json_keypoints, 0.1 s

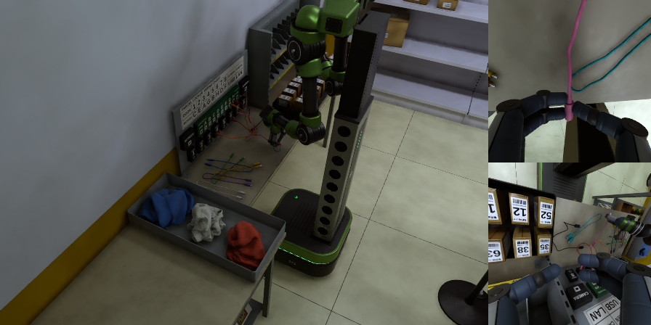R 300 -321 313, 10 46 -88, -24 87 43, 22, tips 0 -20 129, 12 19 131, -12 19 131. L 241 51 54, -11 7 -99, -23 -97 -4, 5, tips 0 11 128, 12 -11 130, -12 -11 130. Base. Camera -429 1687 1490, 35 -66 -67, -88 -48 1
{"right": {"points": [287.9, -377.1, 419.0, 305.5, -339.8, 304.3, 295.2, -302.9, 322.5], "thumb": [0.0, -20.2, 129.4], "index": [11.5, 19.4, 130.9], "middle": [-11.5, 19.2, 130.5]}, "left": {"points": [254.9, 42.9, 172.7, 238.4, 38.7, 53.3, 244.0, 62.6, 54.2], "thumb": [0.0, 10.8, 127.6], "index": [11.5, -10.6, 129.9], "middle": [-11.5, -11.2, 130.1]}, "base": [0.0, 0.0, 0.000]}

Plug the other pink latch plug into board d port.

{"right": {"points": [287.4, -376.9, 419.2, 305.1, -339.9, 304.4, 294.7, -302.6, 322.8], "index": [11.5, 19.4, 130.8], "middle": [-11.5, 19.3, 130.4]}, "left": {"points": [223.9, 49.7, 220.8, 231.3, 45.8, 100.7, 240.4, 63.5, 102.3], "thumb": [0.0, 0.0, 121.1], "index": [11.5, -1.4, 125.1], "middle": [-11.5, -1.7, 125.0]}, "base": [0.2, 0.0, 0.000]}
